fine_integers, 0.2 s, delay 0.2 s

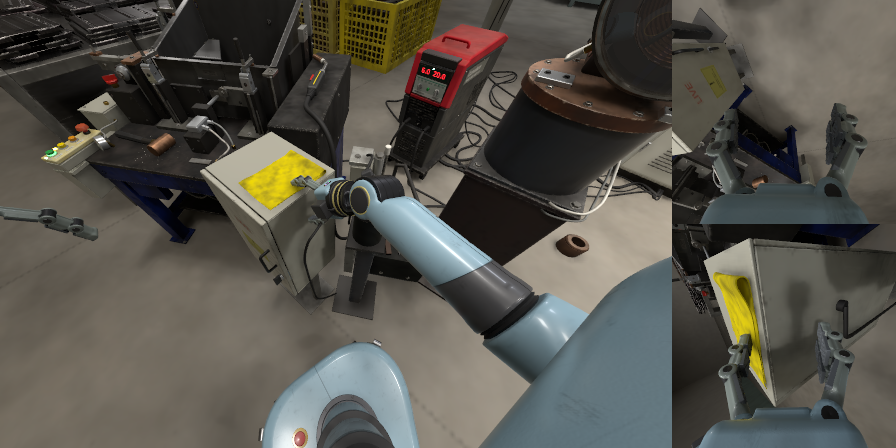R 469 -174 790, 76 21 -61, -59 -16 -79, 79. L 500 241 891, 0 0 -100, 0 100 0, 104. Camera 131 -39 1194, 48 -32 -82, -55 -84 0
46934,-17431,79019,-18459,14145,-6925,7945,50020,24113,89115,-4,-31396,-4,10400

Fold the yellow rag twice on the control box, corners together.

46893,-17421,79100,-18551,14227,-6829,7840,50053,24077,89049,-6,-31386,-10,10400
